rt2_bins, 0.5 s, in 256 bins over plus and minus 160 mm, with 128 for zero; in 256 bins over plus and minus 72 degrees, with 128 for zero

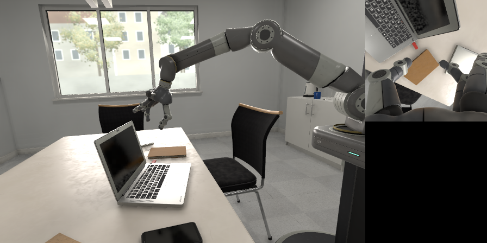R 756 -376 935, 32 -14 -94, 63 -70 32, 69, tips 0 -48 175, 30 121 160, 0 45 176, -30 123 158. Camera 750 570 1120, -13 -97 -20, -99 15 -5

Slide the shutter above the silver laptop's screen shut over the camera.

0 198 184 173 104 117 166 138 128 128 128 128 128 128 128 128 128 128 126 129
